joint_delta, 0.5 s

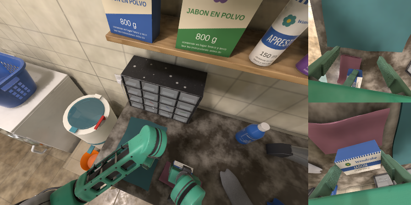R joints -33 -34 44 96 142 104 163, 371 -27 72, 33 10 -94, -28 96 0, 89. L joints -20 -46 69 86 126 141 66, 330 117 123, 0 0 -100, 98 18 0, 101. Torso joints 441. Base. Camera 253 44 750, 41 34 -85, 64 -77 0

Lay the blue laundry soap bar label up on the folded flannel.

R489439453552510435593485 L498500499501500499502500 B500500500
